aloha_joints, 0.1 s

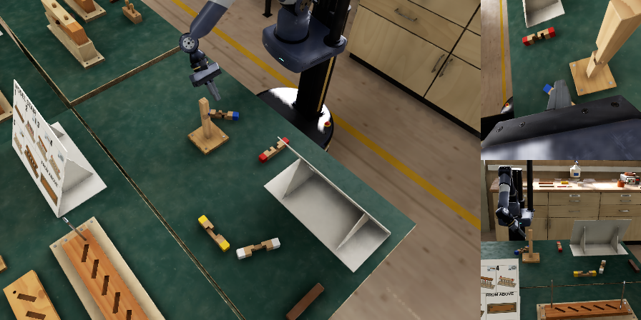R joints -5 53 72 44 66 64, 569 186 925, -10 63 -77, 99 14 -1, 0. Torso joints 519. Base. Camera 1005 1039 1902, -30 -47 -83, -84 54 0
[-0.083, 0.931, 1.257, 0.775, 1.149, 1.111, 0.00, 0.519, 0.000, 0.000, 0.000]

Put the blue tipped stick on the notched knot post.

[-0.082, 0.935, 1.252, 0.771, 1.156, 1.107, 0.13, 0.519, 0.000, 0.000, 0.000]
